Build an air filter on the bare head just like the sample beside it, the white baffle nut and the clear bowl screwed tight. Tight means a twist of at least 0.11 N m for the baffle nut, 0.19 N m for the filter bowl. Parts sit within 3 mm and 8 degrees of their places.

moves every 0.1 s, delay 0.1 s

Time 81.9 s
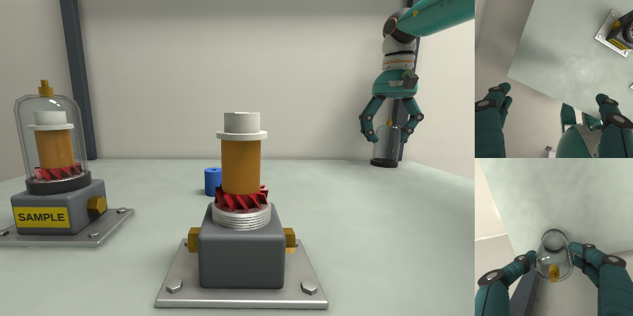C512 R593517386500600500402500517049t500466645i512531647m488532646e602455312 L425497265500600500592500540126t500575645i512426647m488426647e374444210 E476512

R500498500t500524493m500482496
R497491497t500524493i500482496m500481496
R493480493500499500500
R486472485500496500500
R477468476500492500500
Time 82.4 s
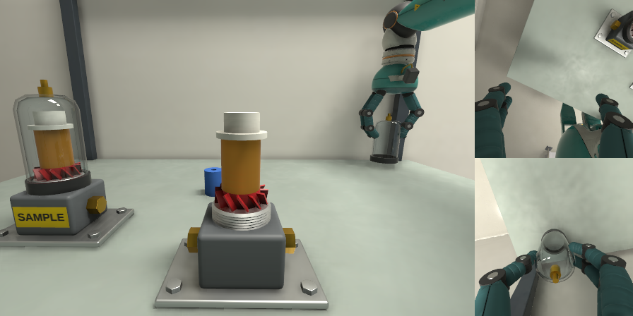C512 R591513385500600500401500517046t500469645i512531646m488532646e603453311 L425497265500600500592500540126t500575645i512426647m488426647e374444210 E476512

R471468469500489500500
R468470466500485500500
R469473467499482500500e509488487
R470476468499481500500
R470477469499481500500
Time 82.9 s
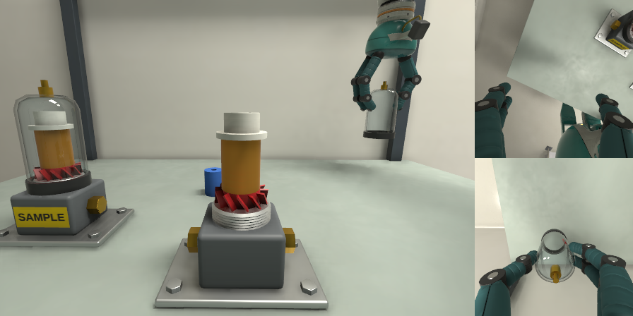C512 R576497369500600501400500494045t500469645i512531646m488532646e610447303 L425497265500600500592500540126t500575645i512426647m488426647e374444210 E476512

R470478469499481500500
R470479469499481501500
R470481469499481501500
R470482468500481500500
R469484467500481500500
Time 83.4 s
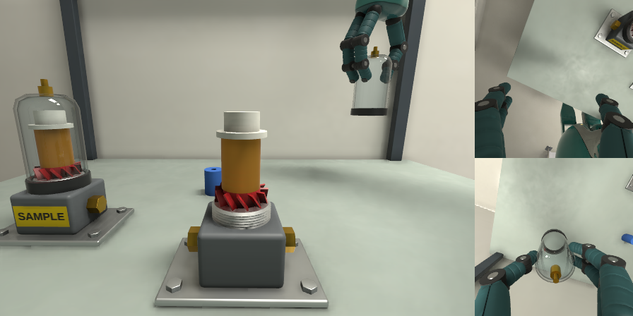C512 R560485353500600501408500460045t500469645i512531646m488532646e611443301 L425496265500600500592500540126t500575645i512426647m488426647e374444210 E476512

R469486467499481500500
R469488467499481500500
R468490467499481500500e489490505
R467492466499481500500
R467494466499481501500
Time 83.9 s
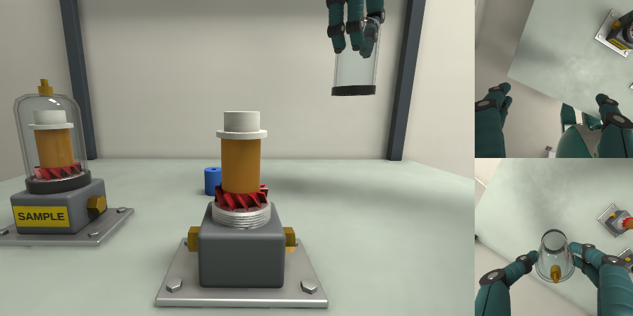C512 R545479337500600501426501433045t500469645i512531646m488532646e607440303 L425496265500600500592500540126t500575645i512426647m488426647e374444210 E476512

R468496466499481501500
R468498466500481500500
R467499465500481500500
R466500464500481500500e474488510
R465501462499481500500e470487510
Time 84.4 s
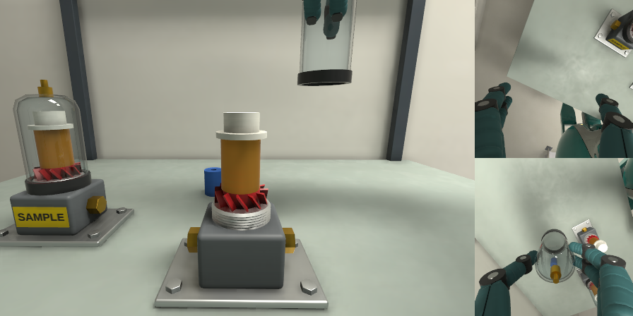C512 R528476319500600501454501411045t500469645i512531646m488532646e597436308 L425497265500600500592500540126t500575645i512426647m488426647e374444210 E476512

R464502461499483500500e466488511
R464503462499487500500e462490511
R468504467500492501500e465490507
R477506475500495501500e474493504
R487505485499497501500
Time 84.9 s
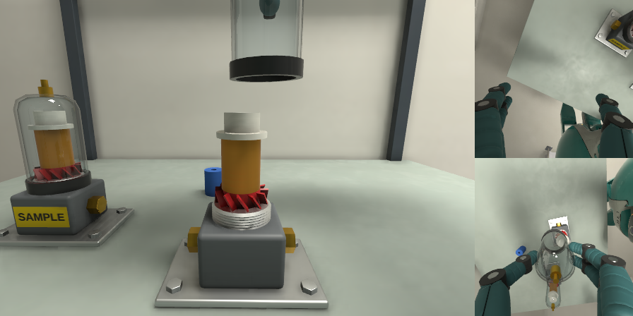C512 R507478297500600501483501401045t500469645i512531646m488532646e579429313 L425497265500600500592500540126t500575645i512426647m488426647e374444210 E476512

hold
hold
R500499501500500500500
hold
R499500500
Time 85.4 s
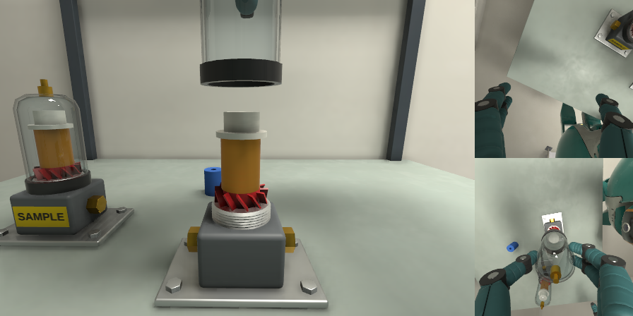C512 R504479294500600500486500401045t500469645i512531646m488532646e575428314 L425496265500600500592500540126t500575645i512426647m488426647e374444210 E476512

R500504500
R500510500
R500519500
R501528500
R500532500
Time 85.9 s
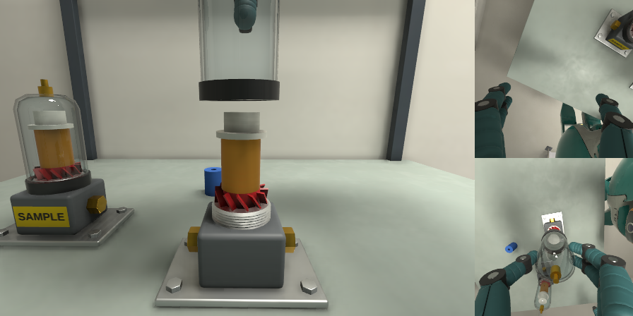C512 R504483294500600500486500401045t500469645i512531646m488532646e574430315 L425496265500600500592500540126t500575645i512426647m488426647e374444210 E476512

R500533500
R500529500
R500522500
R500513500
hold
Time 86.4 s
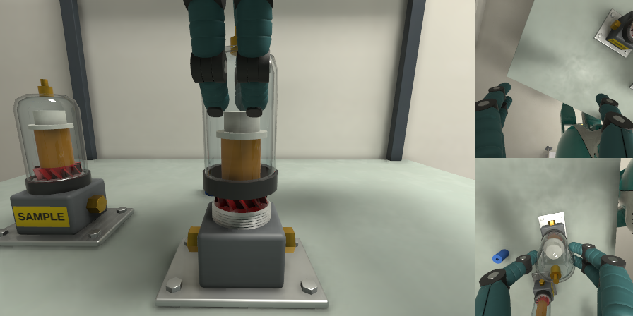C512 R504499294500600500486500401045t500469645i512531646m488532646e573436318 L425496265500600500592500540126t500575645i512426647m488426647e374444210 E476512

hold
hold
R500501500
R500503501i500481495m500480495
R500505501
R500505500e500499500
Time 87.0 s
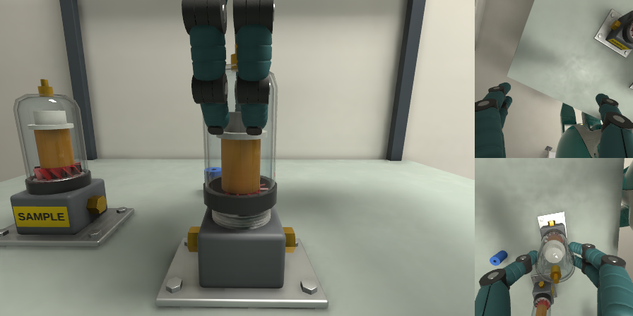C512 R504501294500600500486500401045t500469645i512531646m488532646e573437319 L425496265500600500592500540126t500575645i512426647m488426647e374444210 E476512

R500505499
R500505500
R500505500
R500500500
hold
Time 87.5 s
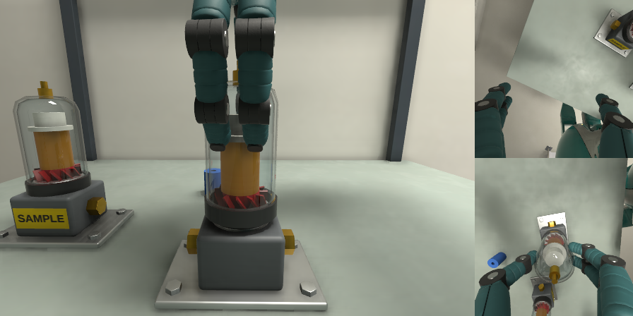C512 R504503294500600500486500401045t500468645i512530646m488531646e573438319 L425497265500600500592500540126t500575645i512426647m488426647e374444210 E476512

R499500500
hold
hold
hold
R499500500500503500500
R499501500500507500500
